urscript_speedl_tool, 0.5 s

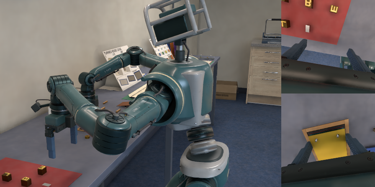R -243 531 1439, 2 100 0, 36 -1 93, 89. L -251 442 959, 0 100 0, 38 0 93, 109. Base. Camera 557, 0 26 97, 100 0 0

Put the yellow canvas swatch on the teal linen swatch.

speedl(in_tool([0.000, 0.000, 0.024, 0.00, 0.00, 0.00]), a=5) # right
rq_move(77) # right
speedl(in_tool([0.000, 0.000, 0.000, 0.00, 0.00, 0.00]), a=5) # left
rq_move(2) # left
set_base([0.000, 0.000, 0.000])
